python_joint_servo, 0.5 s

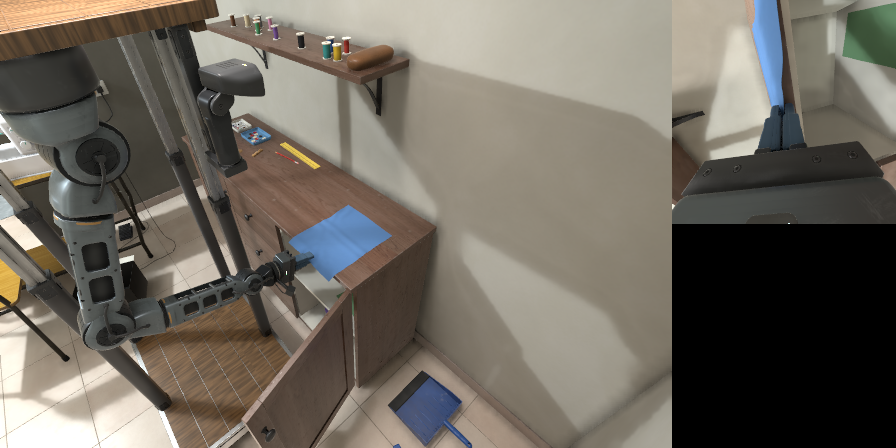R joints -102 -27 12 101 -16 1 -69, 353 403 800, 0 97 -25, 1 -25 -97, 7. Torso joints 484. Camera 1036 9 1650, -59 45 -67, 64 76 -5
arm.servo_j([-1.773, -0.480, 0.211, 1.771, -0.285, 0.023, -1.196])
arm.gripper.move(0.007)
torso.move(0.484)

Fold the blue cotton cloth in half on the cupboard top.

arm.servo_j([-1.801, -0.484, 0.226, 1.795, -0.281, -0.018, -1.189])
arm.gripper.move(0.000)
